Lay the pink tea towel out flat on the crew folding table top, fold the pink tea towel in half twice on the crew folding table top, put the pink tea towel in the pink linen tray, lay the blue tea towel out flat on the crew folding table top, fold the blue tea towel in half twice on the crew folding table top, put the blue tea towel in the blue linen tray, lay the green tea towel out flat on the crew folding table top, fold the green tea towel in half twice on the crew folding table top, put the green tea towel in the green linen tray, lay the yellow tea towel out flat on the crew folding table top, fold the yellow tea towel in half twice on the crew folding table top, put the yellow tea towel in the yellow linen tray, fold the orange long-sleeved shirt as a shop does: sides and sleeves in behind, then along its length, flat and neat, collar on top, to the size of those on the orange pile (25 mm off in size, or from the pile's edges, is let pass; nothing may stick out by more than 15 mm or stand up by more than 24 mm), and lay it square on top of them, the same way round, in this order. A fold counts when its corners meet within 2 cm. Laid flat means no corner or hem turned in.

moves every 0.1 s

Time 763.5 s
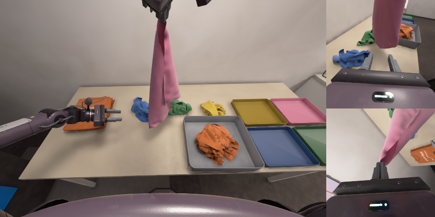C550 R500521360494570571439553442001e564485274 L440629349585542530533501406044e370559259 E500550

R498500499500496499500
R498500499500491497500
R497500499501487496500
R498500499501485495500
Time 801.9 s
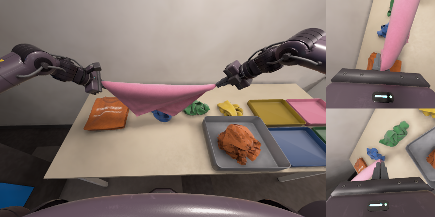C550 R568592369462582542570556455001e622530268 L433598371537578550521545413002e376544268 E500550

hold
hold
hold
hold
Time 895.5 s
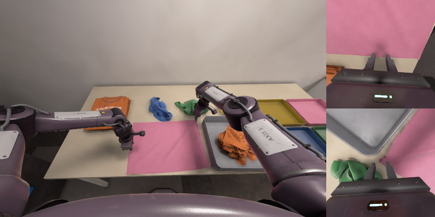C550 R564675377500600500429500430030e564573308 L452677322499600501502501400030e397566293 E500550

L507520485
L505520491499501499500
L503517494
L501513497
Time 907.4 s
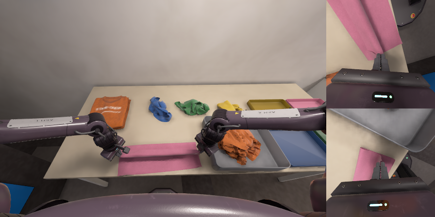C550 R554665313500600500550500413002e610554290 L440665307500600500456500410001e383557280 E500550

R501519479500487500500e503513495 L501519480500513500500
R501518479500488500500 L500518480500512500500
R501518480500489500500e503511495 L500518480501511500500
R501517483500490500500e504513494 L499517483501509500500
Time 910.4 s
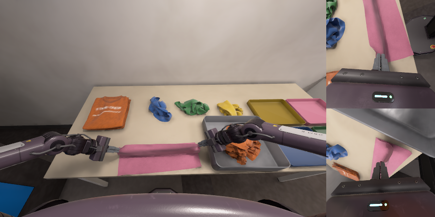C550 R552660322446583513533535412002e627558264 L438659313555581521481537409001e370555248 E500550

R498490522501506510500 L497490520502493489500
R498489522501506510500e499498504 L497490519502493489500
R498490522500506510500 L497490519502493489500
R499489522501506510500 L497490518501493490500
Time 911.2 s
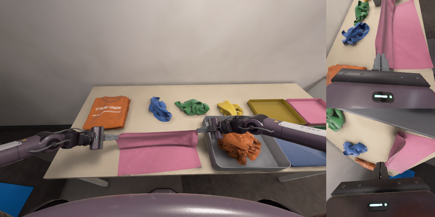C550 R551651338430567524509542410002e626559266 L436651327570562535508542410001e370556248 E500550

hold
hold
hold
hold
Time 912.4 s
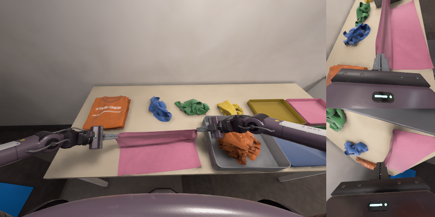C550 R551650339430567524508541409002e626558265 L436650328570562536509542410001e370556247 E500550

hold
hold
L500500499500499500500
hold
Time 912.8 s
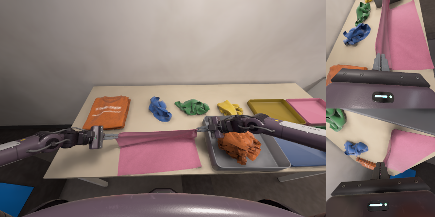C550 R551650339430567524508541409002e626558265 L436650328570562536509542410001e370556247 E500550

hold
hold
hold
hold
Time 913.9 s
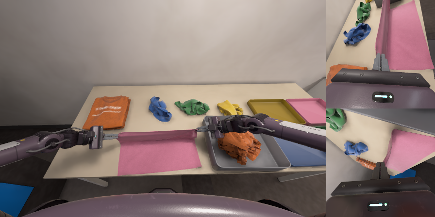C550 R551650339430567524508542409002e626558265 L436650328570561536509542410001e370556247 E500550

hold
hold
R501502500500501499500 L500502501499499501500
R501503503499503498500 L500503503498497502500e501497506
R501505507496507496500 L500505508495494504500
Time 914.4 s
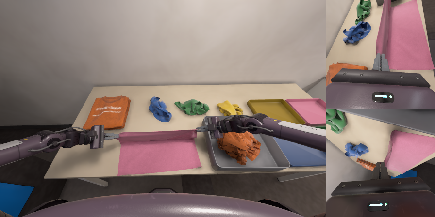C550 R551652340432569525506540409002e626559266 L436652329568564536511540409001e370557249 E500550

R501508510493510494500 L501508512493491506500
R501510512492511493500 L501510515491490507500
R501509514492512493500 L501509516490489508500
R501510514492513492500 L501510516490489508500
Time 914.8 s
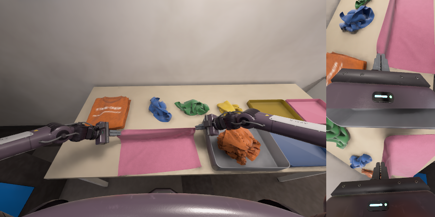C550 R551656346444579527494528404002e623560272 L436656336555575536522529407001e372558255 E500550

R501510514492513492500 L501510516491489508500
R501510514491513492500 L501510515491488508500
R501509513491513492500 L501509515490488508500e510499528
R502509513492513492500 L502509515490489507500
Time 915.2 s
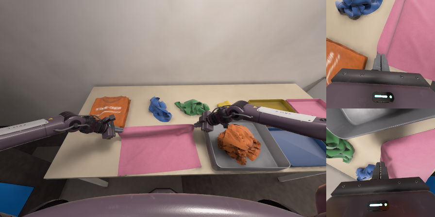C550 R551659352460588526477518404002e618560280 L437659343540586533535518408001e375558265 E500550

R502510513492512492500 L501510515490489508500
R502513513491512492500 L502512515490489508500
R502515513491512492500 L501513517490490508500
R502516514491511492500 L501515517490490508500
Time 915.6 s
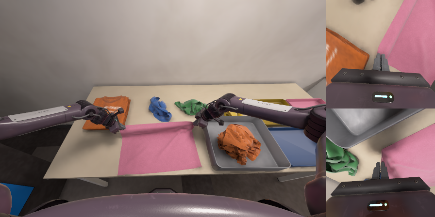C550 R552665358474595519462508408002e609562290 L437664351525594524548509413001e383559279 E500550

R502516515491511491500 L501516518490490508500
R502516515492511491500 L501517518490491509500
R502516515492511491500 L501517518490491509500
R502517514492511492500 L501517517491490509500
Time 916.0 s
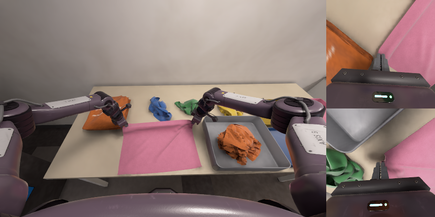C550 R553671364488599511450503414002e594566300 L438671358512598513558503419001e397563294 E500550

R501516513492511492500 L501516515491490508500
R501515511493510492500 L501515514492492507500
R501513510495509494500 L501514513494493506500
R501512508497507496500 L501513510496494504500
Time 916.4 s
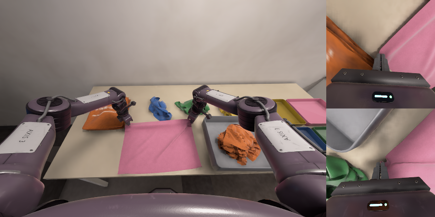C550 R553679370499600500436500423002e573572306 L438678365501600501569500428001e416569303 E500550

R501510506499505498500 L501511507498495502500
R500510503500504499500 L500510506500496501500
R500509502501503500500e469511498 L500510504501497500500
R500506501501502500500e477507498 L500508502501498500500
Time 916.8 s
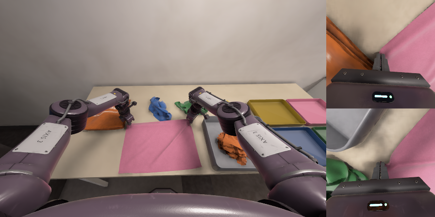C550 R553683373500600500432500426002e559578306 L439683368500600500573500431001e426574305 E500550

R501503500e486504498 L500504500
Re493503500 L500502499
R501500498500501500500
L500500498500499500500
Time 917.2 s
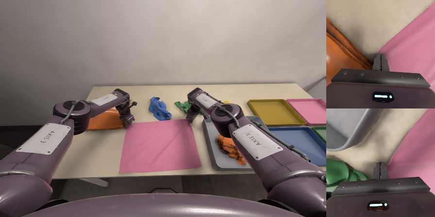C550 R553684374500600500431500427002e555580306 L438684369500600500573500432001e428575305 E500550

R500499496
L500500498500500500500
hold
hold
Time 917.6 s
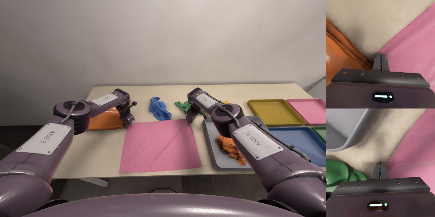C550 R553684374500600500431500427002e555580306 L438684369500600500573500432001e428575305 E500550

hold
hold
L499499497
hold
L500499497
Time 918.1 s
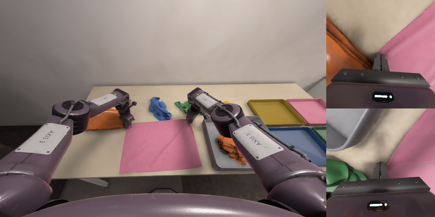C550 R553684374500600500431500427002e555580306 L438683369500600500573500432001e427575305 E500550

hold
hold
L500502498
L500503498500500500515
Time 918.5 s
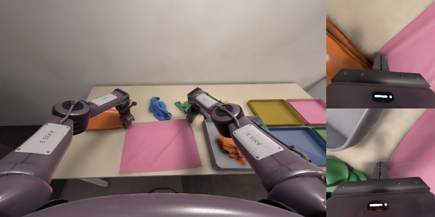C550 R553684374500600500431500427002e555580306 L438684368500600500573500432001e427575305 E500550

L499503499500500500506
L498502499500500500510
L498501499
L499500499500500500504
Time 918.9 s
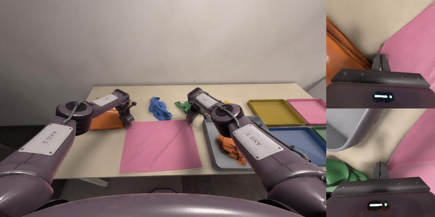C550 R553684374500600500431500427002e555580306 L438684369500600500573500432006e429576305 E500550

L498500500
L499499499500500500511
L499497499
L499493499501500500508
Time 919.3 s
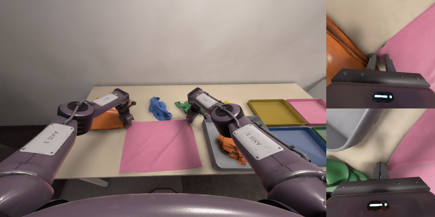C550 R553684374500600500431500427002e555580306 L437684370500600500573500432024e430576305 E500550

L499486498
L499481498500500500504
L499483499
L500488499
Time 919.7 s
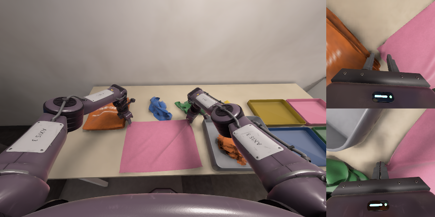C550 R553684374500600500431500427002e555580306 L437677370500600500573500432036e424571306 E500550

L500493498
hold
hold
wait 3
L501501498
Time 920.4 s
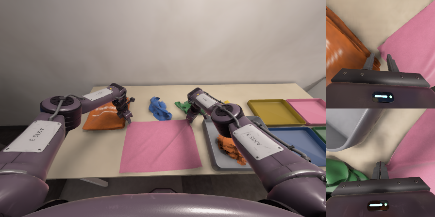C550 R553684374500600500431500427002e555580306 L436675370500600500573500432036e423570306 E500550

hold
hold
hold
L500503499
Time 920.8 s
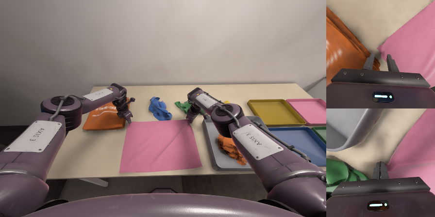C550 R553684374500600500431500427002e555580306 L437676370500600500573500432036e423570306 E500550

L500506500500500500497
L500511501500500500507
L500515502
L500515500
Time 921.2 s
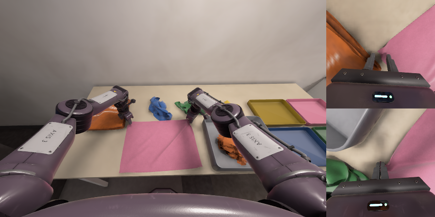C550 R553684374500600500431500427002e555580306 L437680371500600500573500432033e430575306 E500550

L500512499
L500510498e519508499
Re501497501 L501508498e515507499
L500504498e512506499
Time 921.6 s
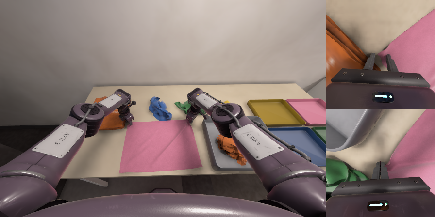C550 R553684374500600500432500427002e556579306 L437685372500600500573500432033e437579305 E500550

L500502497
L500501497
hold
hold
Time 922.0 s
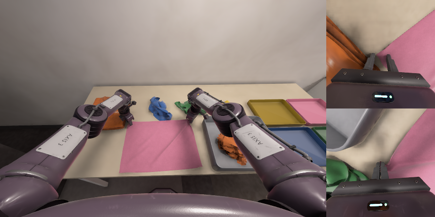C550 R553684374500600500431500427002e556579306 L437686372500600500573500432033e439580305 E500550

hold
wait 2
L500499495
hold
L499499496
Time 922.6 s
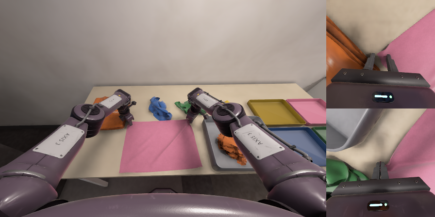C550 R553684374500600500431500427002e556579306 L437686372500600500573500432033e437579305 E500550

hold
hold
L500499497500500500495
hold
hold
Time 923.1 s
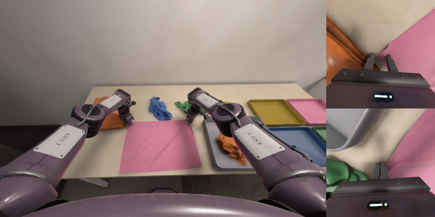C550 R553684374500600500431500427002e556579306 L436686372500600500573500432033e437580305 E500550

L500500496500500500505
hold
L500499497
L501499497501500501495
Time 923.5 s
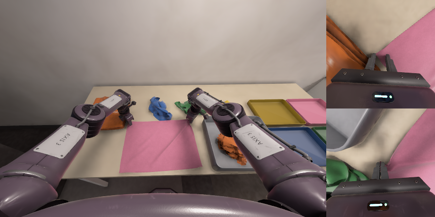C550 R553684374500600500431500427002e556579306 L436686372500600500573500432028e438580305 E500550

hold
L501499496500500500490
L502499496
L502499496500500500496
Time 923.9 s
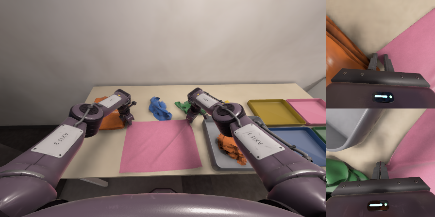C550 R553684374500600500431500427002e556579306 L437686371499600500573500432018e436579305 E500550

L502500495
L502500495500500500495
hold
L501499496500500500497
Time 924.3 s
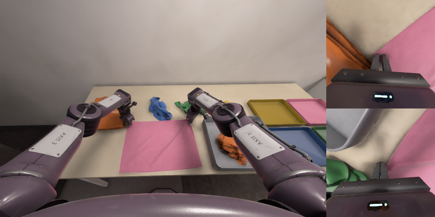C550 R553684374500600500431500427002e556579306 L438686371499600500573500432009e435579305 E500550

L502500496
L502500496
L502500495
L501500495
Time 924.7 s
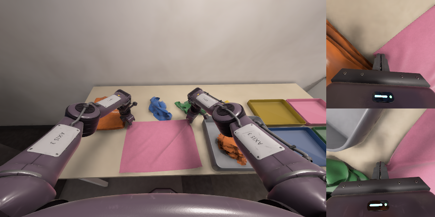C550 R553684374500600500431500427002e556579306 L438686370499600500573500432001e434578305 E500550

L502500496
hold
L501499497
hold
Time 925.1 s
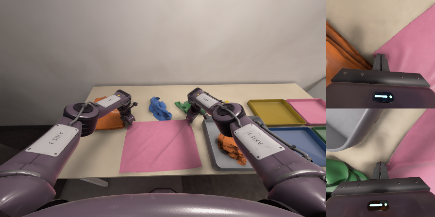C550 R553684374500600500431500427002e556579306 L439686369499600500573500432001e433578305 E500550

L500500497
L500500497500500500495
hold
hold
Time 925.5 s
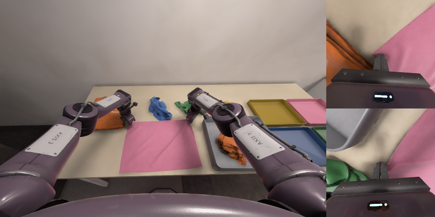C550 R553684374500600500431500427002e556579306 L439686369499600500573500432000e433578305 E500550

hold
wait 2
R500499497 L501499497
R501498497 L501497497
R501496495 L500494496
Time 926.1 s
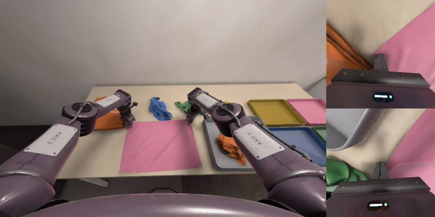C550 R553684374500600500431500427002e556579306 L439685369499600500573500432000e432577305 E500550

R501494494 L501491495
R500493494 L501490495
R500493494 L501490495
R500495496 L501492496
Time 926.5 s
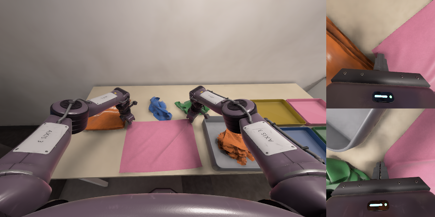C550 R553681373500600500431500427002e563575307 L439682368499600500573501432000e426574305 E500550

R500498496 L500496497
L500499498
hold
hold
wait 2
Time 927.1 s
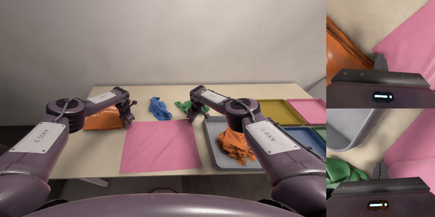C550 R553680372500600500431500427002e564574307 L439680368499600500573500432000e425573305 E500550

R500499496 L500500499
hold
R501499497
hold
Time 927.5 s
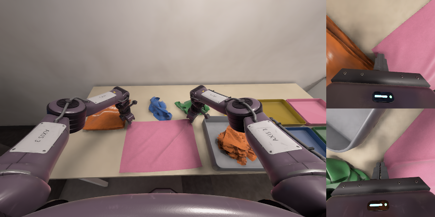C550 R553680372500600500431500427002e566574307 L439680368499600500573500432000e425573305 E500550

hold
L498500501501500500514
L496501504501500500533
L494504506500500500500
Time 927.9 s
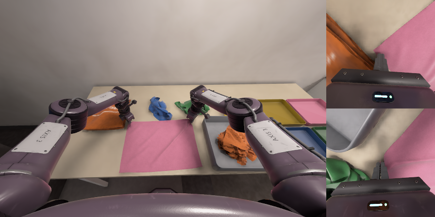C550 R553680372500600500431500427002e566574307 L438681370499600500573501432000e426573306 E500550

L493507507
L494511504e538517500
R500500497 L498511502e535517497
L501509500e524513496
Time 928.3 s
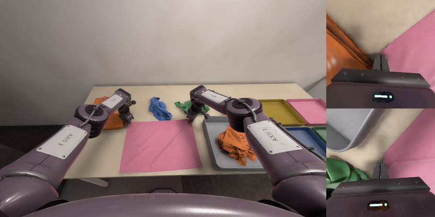C550 R553680372500600500431500427002e566574307 L436685373500600500573500432009e439580305 E500550

L501507498e512508497
L500506497e504504499
hold
L500504496
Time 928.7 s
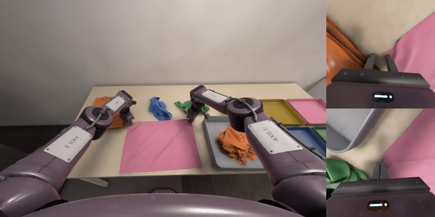C550 R553680372500600500431500427002e566574308 L436686373500600500573500432033e442582305 E500550

hold
hold
L500504496500500500495
hold
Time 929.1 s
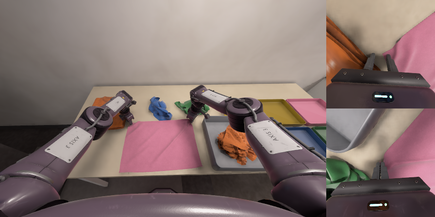C550 R553680372500600500431500427002e566574308 L436686373500600500573500432033e442582305 E500550

hold
hold
L499504496501500501495
L500504495e495496501
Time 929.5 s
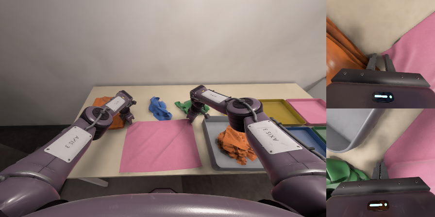C550 R553680372500600500431500427002e565574308 L436686373500600500573500432023e442582305 E500550

L500504495500500500495e493495502
L500504495e495497501
L500504495500500501496e498498500
Le499499500
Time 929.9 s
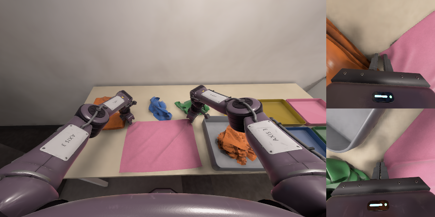C550 R553680372500600500431500427002e565574308 L437686373500600500573500432014e439580306 E500550

L500504495501500500495
L501504494
L500504495500500501497
L500504494
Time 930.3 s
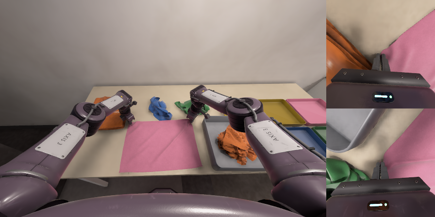C550 R553680372500600500431500427002e566574308 L438686372500600500573500432004e437578306 E500550

L500504494
L500504494500500500495
L501504494
L501504494
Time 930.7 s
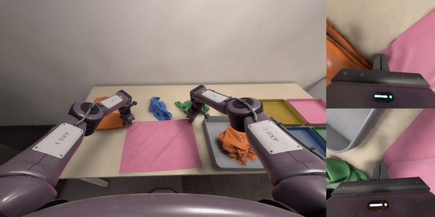C550 R553680372500600500431500427002e566574308 L438686372500600500573501432001e436578306 E500550

L502504494
hold
L501504494
hold
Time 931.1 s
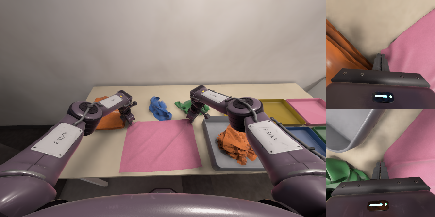C550 R553680372500600500431500427002e566574308 L438686372499600501573501432001e435577306 E500550

hold
hold
R500499498 L500502494
R501498498501499500500 L500500493
R501496497501498501500 L498495493501501499500
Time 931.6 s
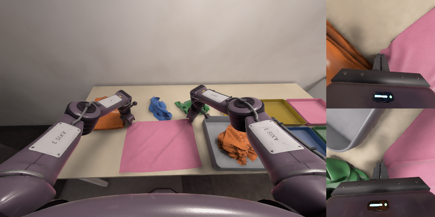C550 R553679372500600500432500427002e567573307 L438686371500600500573500432001e433576306 E500550

R501495496501497502500 L497489493502502498500
R500494495502497502500 L496484492502504498500
R501492493503496503500 L497483491503505497500
R502489489504493505500 L498483487504507496500
